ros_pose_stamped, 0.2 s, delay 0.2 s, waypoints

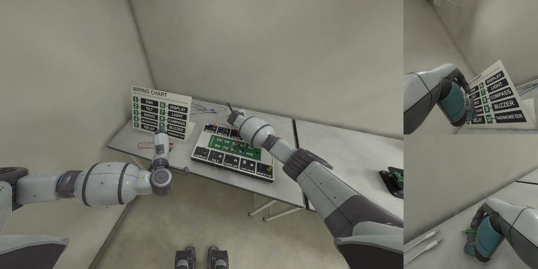R 933 -258 0, 61 24 -76, 37 -93 0, 8, tips 25 38 133, 26 79 136, 9 54 93. L 555 192 195, 76 21 -62, -60 -16 -79, 6, tips 24 -40 133, 26 -77 135, 9 -54 92. Base. Head 0 51. Camera 133 0 740, 63 0 -78, 0 -100 0
right_pose: {position: {x: 0.9327, y: -0.2584, z: -0.0001}, orientation: {x: -0.921, y: -0.175, z: -0.343, w: 0.064}}
right_gripper: {position: 0.0084}
right_thumb: {thumb_x: 0.0250, thumb_y: 0.0377, thumb_z: 0.1330}
right_index: {index_x: 0.0264, index_y: 0.0788, index_z: 0.1356}
right_middle: {middle_x: 0.0087, middle_y: 0.0541, middle_z: 0.0932}
left_pose: {position: {x: 0.5551, y: 0.1924, z: 0.1945}, orientation: {x: -0.714, y: 0.547, z: -0.263, w: 0.350}}
left_gripper: {position: 0.0056}
left_thumb: {thumb_x: 0.0239, thumb_y: -0.0398, thumb_z: 0.1334}
left_index: {index_x: 0.0263, index_y: -0.0771, index_z: 0.1352}
left_middle: {middle_x: 0.0086, middle_y: -0.0545, middle_z: 0.0924}
base: {forward: 0.0000, left: 0.0000, turn_left: 0.000}
head: {pan: 0.000, tilt: 0.888}

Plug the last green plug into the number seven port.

right_pose: {position: {x: 0.9325, y: -0.2582, z: -0.0048}, orientation: {x: -0.920, y: -0.178, z: -0.343, w: 0.064}}
right_gripper: {position: 0.0093}
right_thumb: {thumb_x: 0.0234, thumb_y: 0.0371, thumb_z: 0.1336}
right_middle: {middle_x: 0.0087, middle_y: 0.0541, middle_z: 0.0933}
left_pose: {position: {x: 0.5552, y: 0.1929, z: 0.1942}, orientation: {x: -0.713, y: 0.548, z: -0.260, w: 0.351}}
left_thumb: {thumb_x: 0.0240, thumb_y: -0.0399, thumb_z: 0.1334}
left_index: {index_x: 0.0261, index_y: -0.0775, index_z: 0.1352}
left_middle: {middle_x: 0.0086, middle_y: -0.0545, middle_z: 0.0926}
base: {forward: -0.0005, left: 0.0002, turn_left: 0.001}
head: {pan: -0.001, tilt: 0.885}
